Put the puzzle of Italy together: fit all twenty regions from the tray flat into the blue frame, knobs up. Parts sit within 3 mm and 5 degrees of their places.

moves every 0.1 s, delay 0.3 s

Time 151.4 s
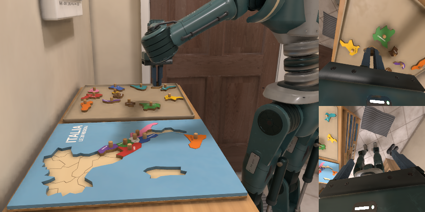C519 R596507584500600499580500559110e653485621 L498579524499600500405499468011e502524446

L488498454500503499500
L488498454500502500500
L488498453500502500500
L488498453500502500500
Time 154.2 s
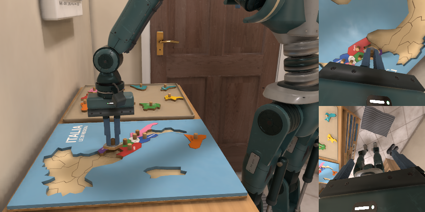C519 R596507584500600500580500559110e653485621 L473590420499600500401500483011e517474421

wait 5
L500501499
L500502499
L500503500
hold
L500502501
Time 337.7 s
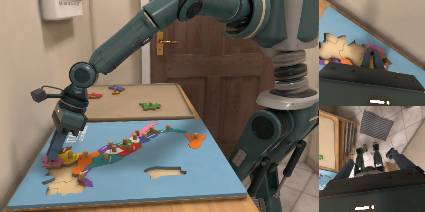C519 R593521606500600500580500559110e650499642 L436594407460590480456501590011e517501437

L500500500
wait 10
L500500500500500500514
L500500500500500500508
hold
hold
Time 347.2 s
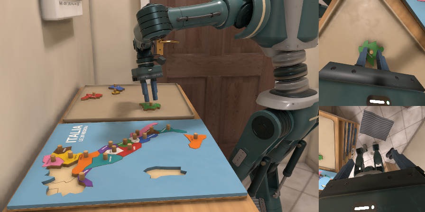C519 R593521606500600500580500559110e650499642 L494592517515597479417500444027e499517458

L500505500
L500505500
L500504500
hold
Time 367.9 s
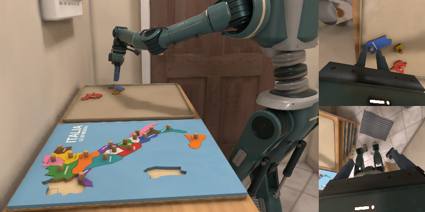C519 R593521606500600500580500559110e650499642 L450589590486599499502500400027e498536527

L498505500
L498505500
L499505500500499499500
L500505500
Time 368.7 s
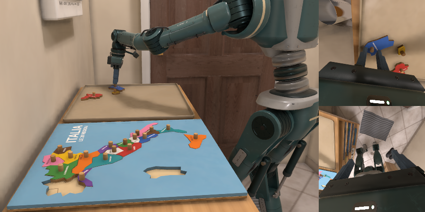C519 R593521606500600500580500559110e650499642 L449593590487599499504500400027e499536529

L500505500
L500504500
L500503500
L500502500
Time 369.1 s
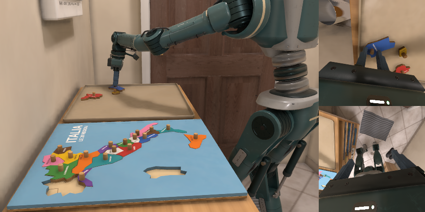C519 R593521606500600500580500559110e650499642 L449595590487599499503500400027e500537529

hold
hold
L500500500500500500473
hold
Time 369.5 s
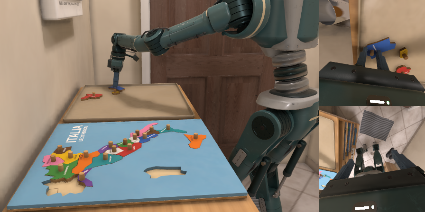C519 R593521606500600500580500559110e650499642 L449596590486599499503500400027e500537529

hold
hold
hold
hold
hold
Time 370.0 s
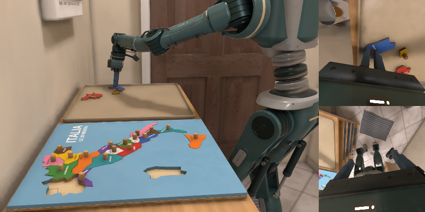C519 R593521606500600500580500559110e650499642 L449596590486599499503500400011e500537529

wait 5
L500492499
L501483497
L503475489
L506473479
L509477467500500500500
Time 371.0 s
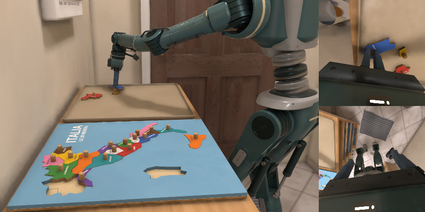C519 R593521606500600500580500559110e650499642 L449593589486599499503500400011e499536528

L512483459
L512488453500499499500e493507448
L512491452499497499500
L511494452499495499500
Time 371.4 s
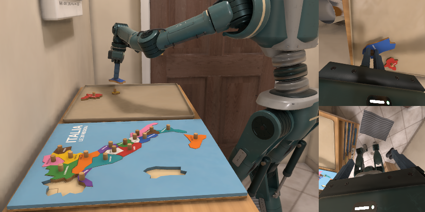C519 R593521606500600499580500559110e650499642 L452583577485599500503500400011e494538511

L511495453500493500500
L512496452500492499500
L513497452499492499500
L514497451499491499500
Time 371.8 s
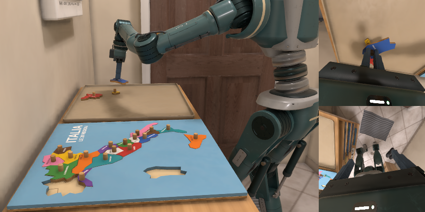C519 R593521606500600499580500559110e650499642 L456580560486599499508500400011e493539495

L514498452500491499500
L513499451500492500500
L512498452500492500500
L513497453500492499500
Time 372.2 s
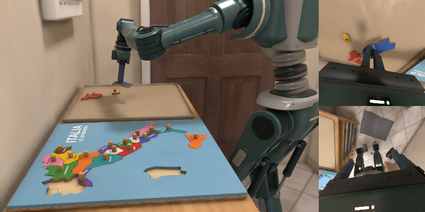C519 R593521606500600499580500559110e650499642 L463579537486599497522500402011e496529468

L513496454500492499500
L512497453500492499500
L512498452500492500500
L513500453500492500500e526456490
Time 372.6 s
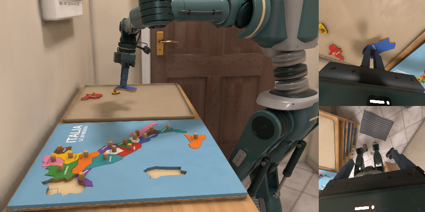C519 R593521606500600500580500559110e650499642 L468578517487599495533500406011e502499453

L514500454500492500500
L514500454500492499500
L514500453500492499500
L513499453499492500500
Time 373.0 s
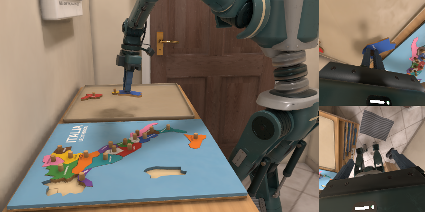C519 R593521606500600500580500559110e650500642 L474577498487599494544501410011e513478449

L513498453499492500500
L513498454500492500500
L512499453500492500500
L512500452499492500500
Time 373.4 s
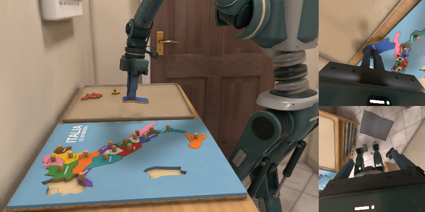C519 R593520606500600500580500559110e650499642 L479577480488599493553500415011e521469447

L513501453499492500500
L514502453500492500500
L513502452500492500500e521501487
L512502452500492499500e520504486
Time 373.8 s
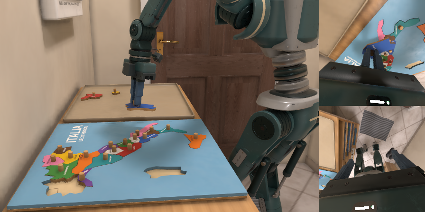C519 R593521606500600500580500559110e650499642 L485577458489599491564500423011e533463444

L511501453499491499500e520505487
L512502454499492500500
L513503453499492500500
L513504453500493500500
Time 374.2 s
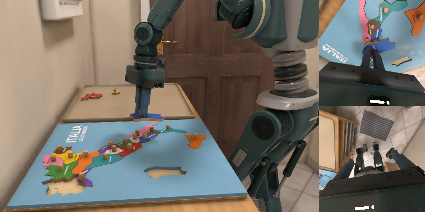C519 R593521606500600500580500559110e650499642 L491578438491599490573500431011e542464438

L512505453500494500500
L512506453500496500500e511511490
L512507453e504510493
L512509457e504513491
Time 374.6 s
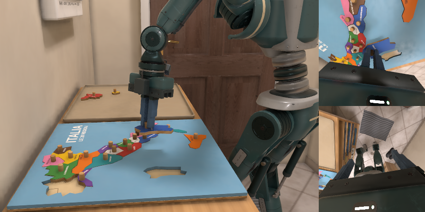C519 R593521606500600499580500559110e650499642 L496580418491599489579500439011e550469433

L510512463e503516491
L507515476e496513494
L503515488
L500511496
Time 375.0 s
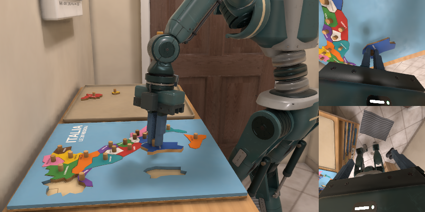C519 R593520606500600499580500559110e650499642 L501583402492599489580500440011e552473430

L500508499
L500505500
L500505501
L500504501
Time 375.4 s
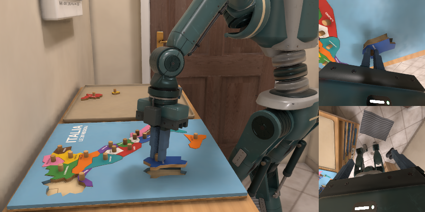C519 R593521606500600500580500559110e650499642 L502588397492599489580500440011e550478428

L500504501
hold
hold
hold
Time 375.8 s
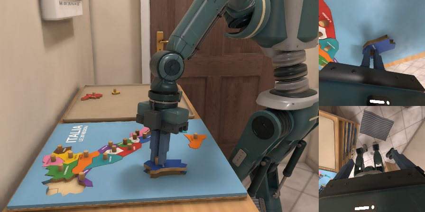C519 R593521606500600500580500559110e650499642 L502591397492599489580500440011e549479427

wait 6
L500501500
L500502500
L499503500
L499503500
L499502500
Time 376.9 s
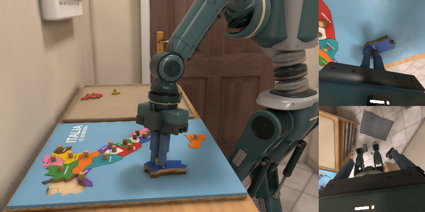C519 R593521606500600500580500559110e650499642 L502591397492599489580500440011e549479427

L500502500
L500502500
L500502500
hold
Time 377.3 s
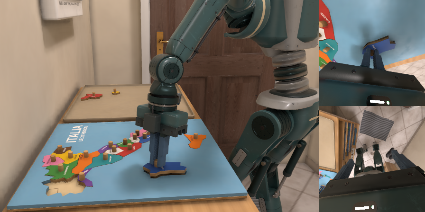C519 R593521606500600500580500559110e650499642 L502592397492599489580500440011e548480427

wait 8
L500500500500499500500
L500501501
hold
L501501501
